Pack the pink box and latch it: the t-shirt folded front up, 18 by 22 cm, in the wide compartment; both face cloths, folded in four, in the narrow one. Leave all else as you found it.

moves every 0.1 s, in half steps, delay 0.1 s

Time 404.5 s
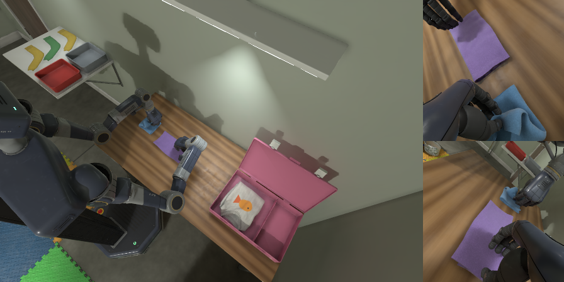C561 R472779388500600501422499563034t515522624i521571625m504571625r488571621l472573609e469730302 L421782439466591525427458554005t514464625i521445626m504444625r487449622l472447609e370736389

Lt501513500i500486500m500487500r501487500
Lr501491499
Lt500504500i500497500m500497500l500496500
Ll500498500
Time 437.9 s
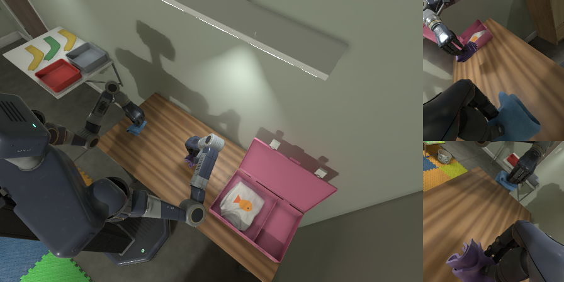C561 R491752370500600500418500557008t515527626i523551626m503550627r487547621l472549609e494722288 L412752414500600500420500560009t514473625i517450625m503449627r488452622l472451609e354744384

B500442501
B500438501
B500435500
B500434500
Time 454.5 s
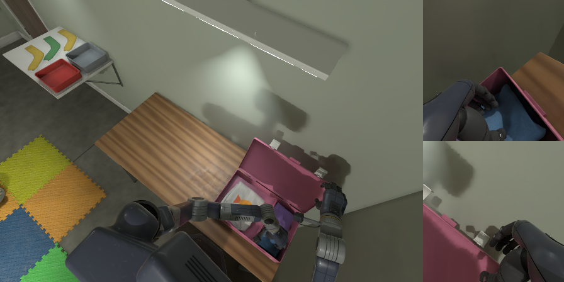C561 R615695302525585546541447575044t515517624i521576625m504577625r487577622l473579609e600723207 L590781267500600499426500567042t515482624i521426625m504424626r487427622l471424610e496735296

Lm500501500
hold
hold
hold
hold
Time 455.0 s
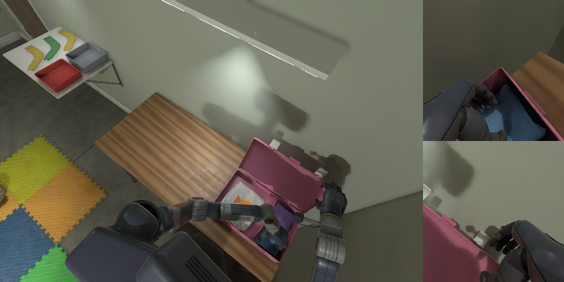C561 R615695302525585546541447575044t515517624i521576625m504577625r487577622l473579609e600723207 L590781267500600499426500567044t515483624i521423625m504424625r487424622l473421609e496735296

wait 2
L498494501
L498490501
L497482499
L497474499
L496466501
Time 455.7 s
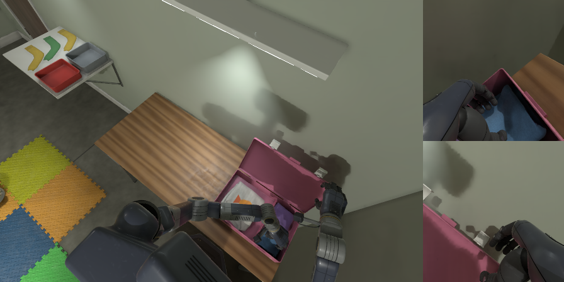C561 R615695302525585546541447575044t515517624i521576625m504577625r487577622l473579609e600723207 L590779267500600499426500567044t515483624i521423625m504424625r487424622l473421609e497735296

L497460503502498499500
L494456502500496500500
L491454503500496500500
L489454506500496500500
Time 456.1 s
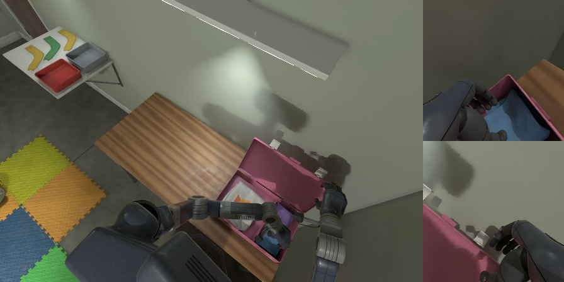C561 R615695302525585546541447575044t515517624i521576625m504577625r487577622l473579609e600723207 L590771268500600500425500566044t515483624i521423625m504424625r487424622l473421609e497734298

L488456507500496500500
L482460509500494500500
L475464513500492500500
L470470517500492500500
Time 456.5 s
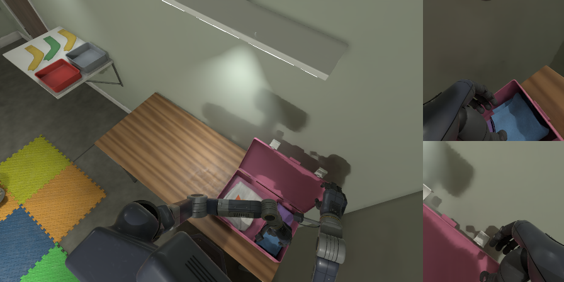C561 R615695302525585546541447575044t515517624i521576625m504577625r487577622l473579609e600723207 L588762269500600500422500563044t515483624i521423625m504424625r487424622l473421609e496734300

L466476519500492500500
L463480520500492500500
L461484521500494500500
L461488521501494502500
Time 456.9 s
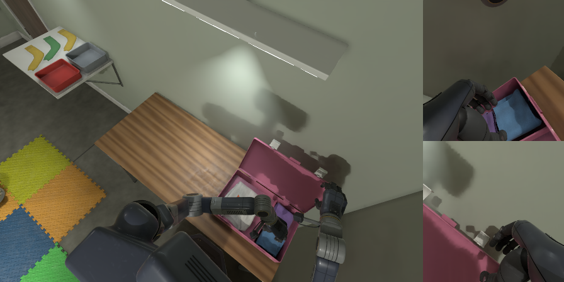C561 R615695302525585546541447575044t515517624i521576625m504577625r487577622l473579609e600723207 L582757273501600500419501558044t515483624i521423625m504424625r487424622l473421609e491736301

L463492520501494502500
L468494518500494500500
L473498514
L483498511500498500500
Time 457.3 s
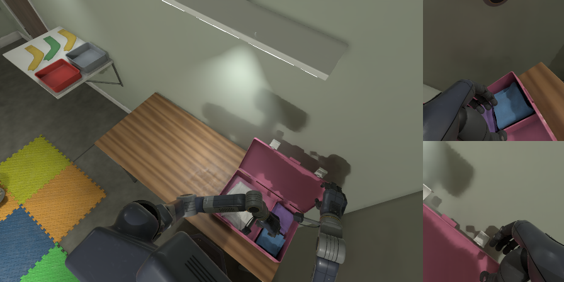C561 R615695302525585546541447575044t515517624i521576625m504577625r487577622l473579609e600723207 L573754278500600500416500554044t515483624i521423625m504424625r487424622l473421609e485739301

L489498506
hold
L496500499
hold
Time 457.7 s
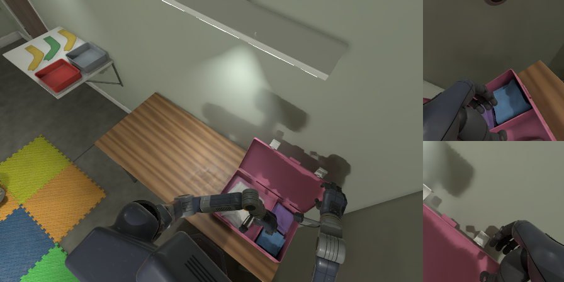C561 R615695302525585546541447575044t515517624i521576625m504577625r487577622l473579609e600723207 L571754280500600500415500553044t515483624i521423625m504424625r487424622l473421609e483740301

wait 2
R496498501e487518522
Re471536544 L498498501
Re462540554
Re462534554
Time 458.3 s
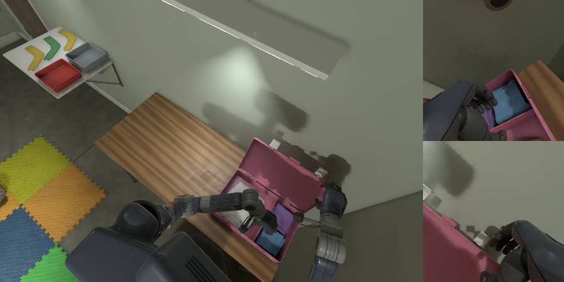C561 R615695302525585547541447574044t515517624i521576625m504577625r487577622l473579609e597727212 L571754280500600500415500553044t515483624i521423625m504424625r487424622l473421609e483740301

Re462530552
Re461524550
Re461520550
Re462516548
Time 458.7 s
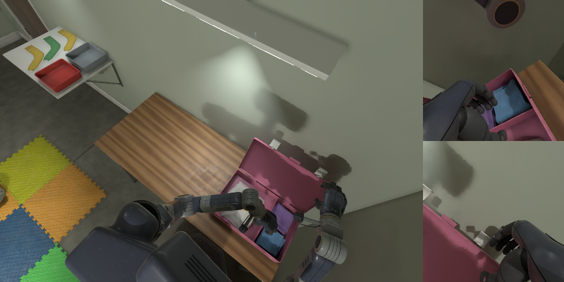C561 R615695303525585546541447575044t515517624i521576625m504577625r487577622l473579609e588733223 L571754280500600500415500553044t515483624i521423625m504424625r487424622l473421609e483740301

Re462514548
Re462510548
Re468506539
hold
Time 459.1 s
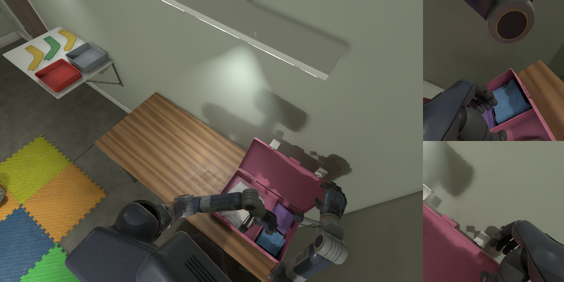C561 R615695302525585546541447575044t515517624i521576625m504577625r487577622l473579609e580736233 L571754280500600500415500553044t515483624i521423625m504424625r487424622l473421609e483740301

hold
hold
R499496496 L496494501500498500500t500495500i500505500m500505500r500506500l500505500
R498492494 L492488507500494500500
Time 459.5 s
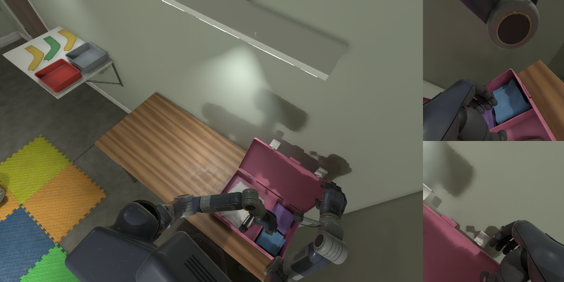C561 R615695303525585546541447575044t515517624i521576625m504577625r487577622l473579609e578736236 L571754280500600500415500553044t515483624i521423625m504424625r487424622l473421609e483740301

R499486492 L488480513499490498500i500505500m500505500r500506500
R501480491500502500500 L483470519499486498500t500496500i500505500m500505500l500504500
R503476486 L480460526499480498500m500503500r500502500
R505474483 L480452533499476496500t500501500i501500500m499500500l500503500
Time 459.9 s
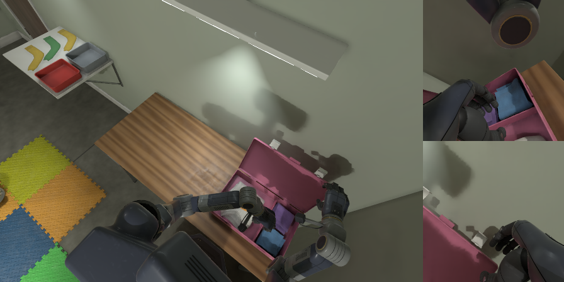C561 R616692301526585546541447574044t515517624i521576625m504577625r487577622l473579609e579735237 L569750282501600499412501547034t515478624i521429625m504429625r487430622l473426609e482741301

R504472482500502500500 L481448535499474496500t500495499i500503499m500501499e498492518
R504472482 L486444537499472496500t500498500i500501500m500501500
R504472482 L494442536499472496500t500495500i499503500
R504476482500502500500 L502442533499472498500t501490498i500505499m500503500
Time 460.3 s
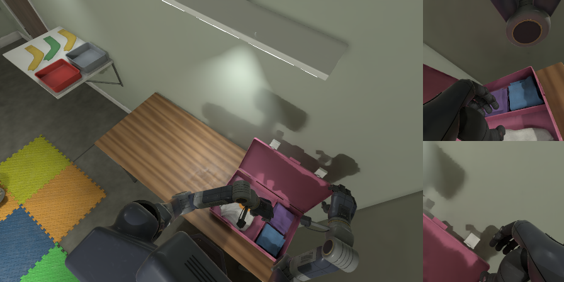C561 R617687297526585546542447574044t515517624i521576625m504577625r487577622l473579609e584731238 L566739290504600499404504528027t515474624i521433625m504431625r487431622l473429609e481739304

R502478482 L508442533499474498500t500501500i500499500m500500501
R502478482 L510444535501474497500m500499500
R500480483 L513446536502476499500
R500480483 L516446539499476498500
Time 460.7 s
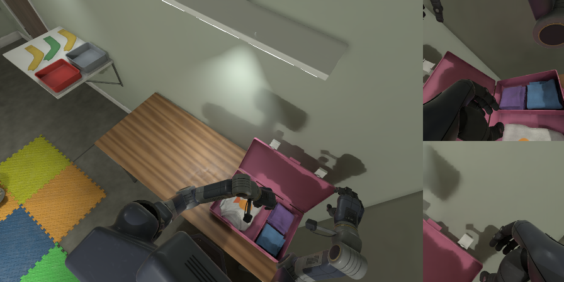C561 R619682294526585546543447573044t515517624i521576625m504577625r487577622l473579609e588727239 L568726298506600499401506508024t515472624i521433625m504432626r487431622l473429609e487734308

R501482485498502501500 L519448540499476498500
R502484487 L519452540501476497500
R500486487 L521452541501476497500
R500486487 L525454540501478497500
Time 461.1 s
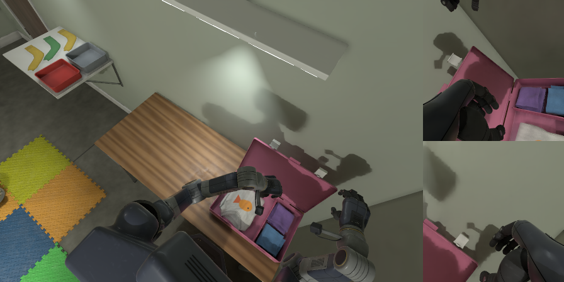C561 R619678290526585545544448573044t515517624i521576625m504577625r487577622l473579609e591724240 L572715307507600501401507489028t515475624i521432625m504431625r487431622l473429609e494726313

R502488487 L528456541501478497500
R502488489498502501500 L528456541499478498500
R503488490 L529456538500482500500
R501490491 L533458539502484499500
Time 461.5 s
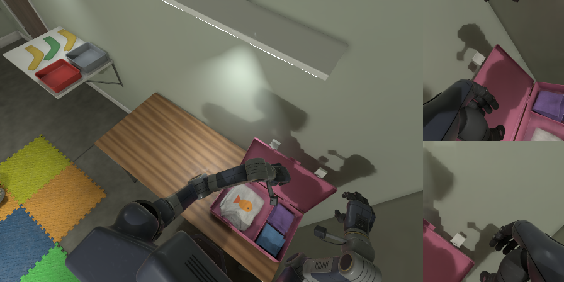C561 R620676288527586544544448573044t515517624i521576625m504577625r487577622l473579609e593721240 L579706317508600502404508473028t515475624i521432625m504431625r487431622l473429609e501717316

R501492491 L535460538502486499500
R503492490 L535460538502486499500
R503492490500502500500 L538462539501486497500
R500494494 L540468541499486498500
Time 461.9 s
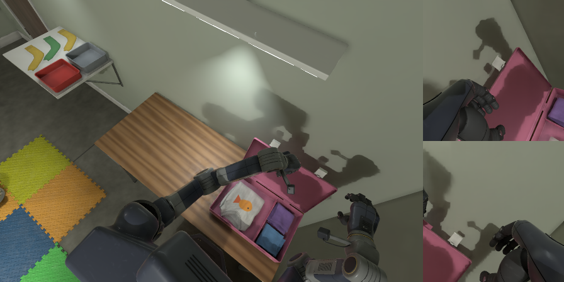C561 R621674286527586544545449573044t515517624i521576625m504577625r487577622l473579609e595719239 L587697326507600503408508462028t515475624i521432625m504431625r487431622l473429609e507706318

R499496496 L544478544499484498500
R499496496 L544486546502484499500
L542502544502486499500
L538516541501490497500
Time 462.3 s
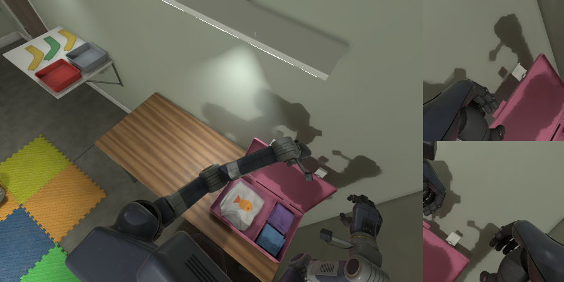C561 R622673285527586543545449573044t515517624i521576625m504577625r487577622l473579609e595718239 L597692335507600504413508452028t515475624i521432625m504431625r487431622l473429609e512695317

L531522533501492497500
L522522526502494499500
L512516517502496499500
L505508509
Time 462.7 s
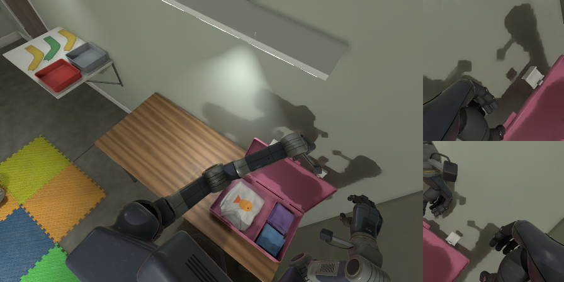C561 R622673285527586543545449573044t515517624i521576625m504577625r487577622l473579609e595718239 L604695342507600504416508446028t515475624i521432625m504431625r487431622l473429609e515691316

L501504504
hold
hold
hold
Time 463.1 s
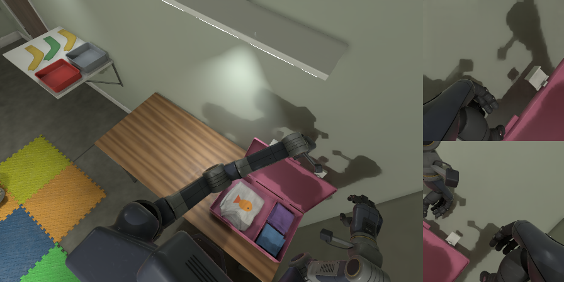C561 R622673285527586544545449573044t515517624i521576625m504577625r487577622l473579609e595718239 L606697345507600505417508445028t515475624i521432625m504431625r487431622l473429609e515690315

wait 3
L495498498
hold
L496498499
hold
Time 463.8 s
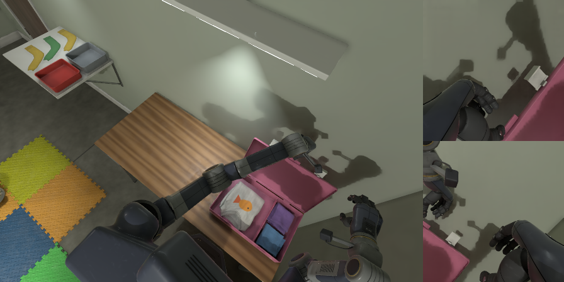C561 R622673285527586543545449573044t515517624i521576625m504577625r487577622l473579609e595718239 L606697344507600505417508445028t515475624i521432625m504431625r487431622l473429609e515691315

hold
L496500499
L495504498
L494510496
L492514496
L492520496
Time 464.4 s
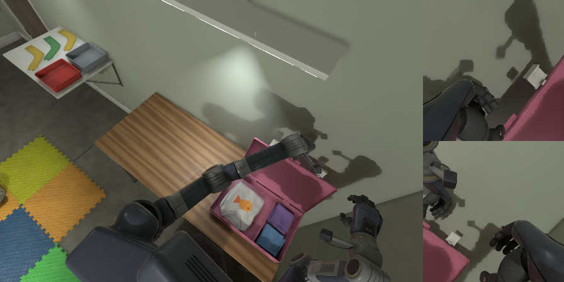C561 R622673285527586543545449573044t515517624i521576625m504577625r487577622l473579609e595718239 L606699344507600505417508446028t515475624i521432625m504431625r487431622l473429609e515692316

L494526494
L493526492
L491528493
L491526493
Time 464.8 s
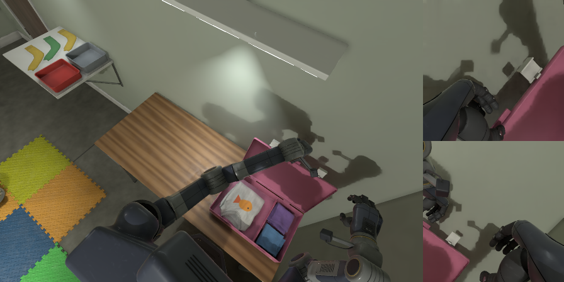C561 R622673285527586543545449573044t515517624i521576625m504577625r487577622l473579609e595718239 L605704343507600505417508445028t515475624i521432625m504431625r487431622l473429609e513697315

L494526494
L494522494
L494518496
L495512498
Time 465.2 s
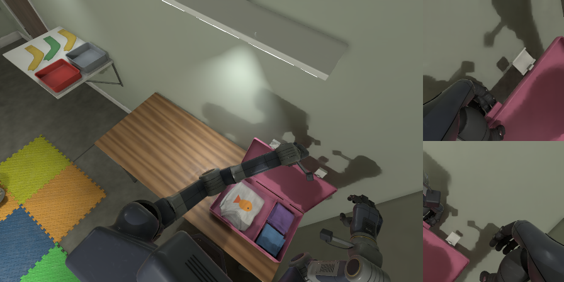C561 R622673285527586543545449573044t515517624i521576625m504577625r487577622l473579609e595718239 L604710342507600505417508446028t515475624i521432625m504431625r487431622l473429609e512702315

L495506498
hold
hold
hold
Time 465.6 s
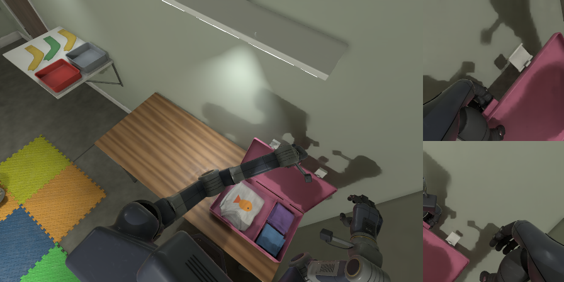C561 R622673285527586543545449573044t515517624i521576625m504577625r487577622l473579609e595718239 L604712341507600505417508445028t515475624i521432625m504431625r487431622l473429609e511703315

L494496496499500498500e496498506
L491496493
L485494488501500497500
L480492480502500495500
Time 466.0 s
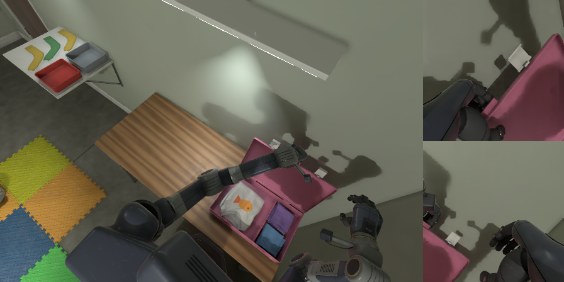C561 R622673285527586544545449573044t515517624i521576625m504577625r487577622l473579609e595718239 L603712340508600505417509445028t515475624i521432625m504431625r487431622l473429609e510704316

L475490471504500494500
L471492466506500494500
L469494462505500492500
L469496460504500492500
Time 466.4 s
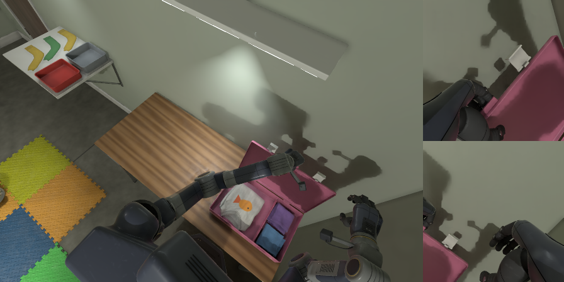C561 R622673285527586544545449573044t515517624i521576625m504577625r487577622l473579609e595718239 L598710334513599509417516446028t515475624i521431625m504431625r487431622l473429609e507710315

L469496460504502492500
L467496461504502494500
L467498461504502494500
L467498461505502492500
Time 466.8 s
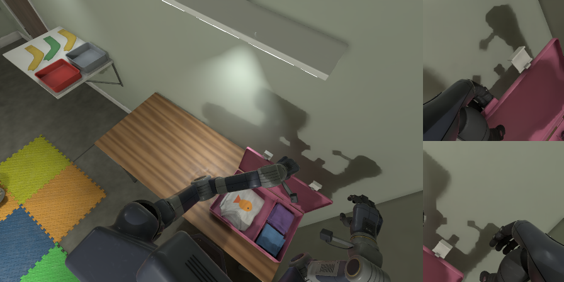C561 R622673285527586544545449573044t515517624i521576625m504577625r487577622l473579609e595718239 L592709326519598512418522447028t515475624i521431625m504431625r487431622l473429609e503717314

L467500461505502492500
L467504461504500494500
L469508460504502494500e481526494
L469510460504502492500
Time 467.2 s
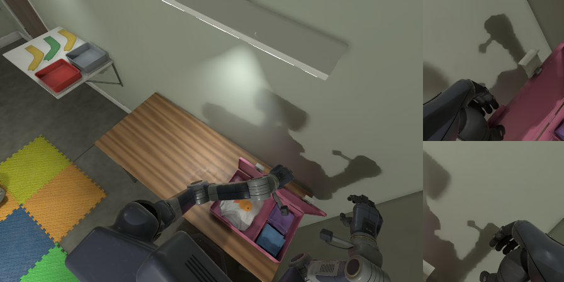C561 R622673285527586544545449573044t515517624i521576625m504577625r487577622l473579609e595718239 L585710317525596515419529449029t515475624i521431625m504431625r487431622l473429609e499724311

L469512462504502492500
L470512464504502492500
L470514464504502494500
L470518464504502494500t500499500
